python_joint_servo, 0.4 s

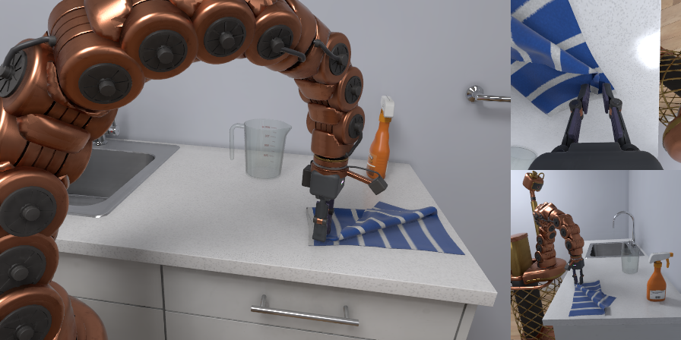R joints 31 10 19 20 -34 23 69, 386 -416 931, 0 0 -100, -95 30 0, 22. Torso joints 552. Camera -277 -361 1313, 92 12 -37, 14 -99 4
arm.servo_j([0.545, 0.174, 0.323, 0.347, -0.597, 0.398, 1.211])
arm.gripper.move(0.022)
torso.move(0.552)

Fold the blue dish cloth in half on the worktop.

arm.servo_j([0.552, 0.173, 0.323, 0.351, -0.601, 0.396, 1.213])
arm.gripper.move(0.012)
